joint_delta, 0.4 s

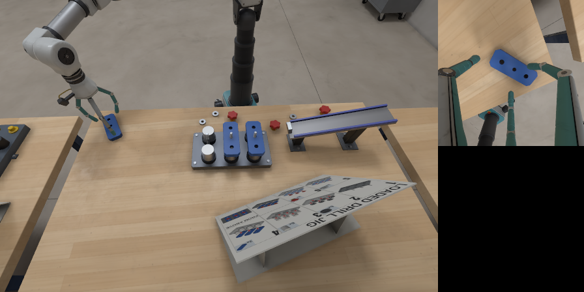R joints 66 77 -77 41 -86 79 -54, 434 -758 63, 0 1 -100, -96 -29 0, 110, tips 0 -85 199, 42 25 199, -43 24 200. Torso joints 427. Base. Camera 1083 -436 679, -53 12 -84, 26 96 -3

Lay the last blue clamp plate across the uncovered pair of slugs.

R477495499480514478496499i500500500m499500500 B500500500
